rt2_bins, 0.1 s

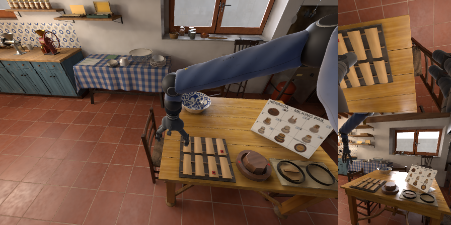R 593 180 1111, 0 0 -100, -5 100 0, 131, tips 0 -78 177, 15 76 178, -15 76 178. Base. Camera 137 28 1743, 70 26 -66, 35 -94 0

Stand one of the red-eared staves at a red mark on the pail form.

0 140 114 118 128 128 130 61 128 130 128 128 125 128 128 125 128 128 128 128
